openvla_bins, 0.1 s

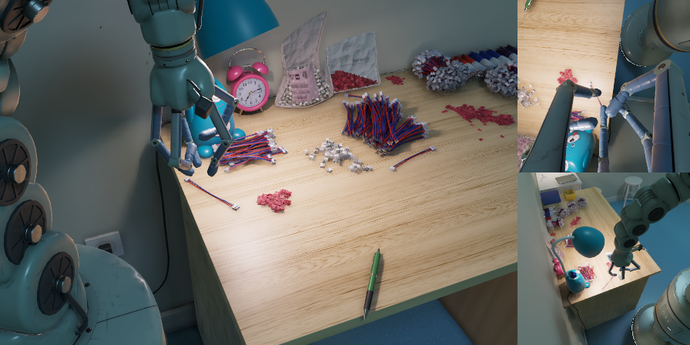R -93 -8 838, 11 76 64, -88 -23 42, 23, tips 0 -18 191, 15 -5 133, 10 14 192, -11 14 192, -15 -5 133. Camera 634, 0 -77 -63

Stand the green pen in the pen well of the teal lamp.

128 128 128 128 128 128 40 128 125 130 129 128 134 130 131 129 126 130 129 127 128 134
